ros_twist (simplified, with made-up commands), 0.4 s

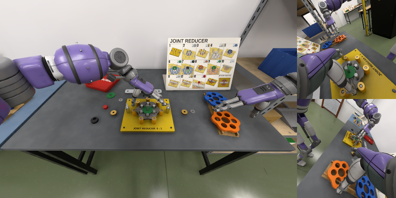R 425 -367 88, 0 -2 -100, 14 99 -2, 96, tips 15 -7 124, 27 143 98, 4 133 118, -10 35 63. L 492 17 69, -17 1 -99, 10 100 0, 96, tips 15 8 124, 26 -142 99, 4 -133 118, -10 -35 63. Base. Head 0 45. Camera 182 0 418, 71 0 -71, 0 -100 0

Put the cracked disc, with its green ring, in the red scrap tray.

right_twist: {linear: {x: 0.000, y: 0.000, z: 0.000}, angular: {x: 0.00, y: 0.00, z: 0.00}}
right_gripper: {position: 0.096}
right_thumb: {thumb_x: 0.000, thumb_y: 0.000, thumb_z: 0.000}
right_index: {index_x: 0.000, index_y: 0.000, index_z: 0.000}
right_middle: {middle_x: 0.000, middle_y: 0.000, middle_z: 0.000}
right_ring: {ring_x: 0.000, ring_y: 0.000, ring_z: 0.000}
left_twist: {linear: {x: -0.002, y: -0.001, z: -0.044}, angular: {x: 0.00, y: 0.00, z: 0.00}}
left_gripper: {position: 0.096}
left_thumb: {thumb_x: 0.000, thumb_y: 0.000, thumb_z: 0.000}
left_index: {index_x: 0.000, index_y: 0.000, index_z: 0.000}
left_middle: {middle_x: 0.000, middle_y: 0.000, middle_z: 0.000}
left_ring: {ring_x: 0.000, ring_y: 0.000, ring_z: 0.000}
cmd_vel: {linear: {x: 0.000, y: 0.000}, angular: {z: 0.000}}
head: {pan: 0.00, tilt: 0.00}
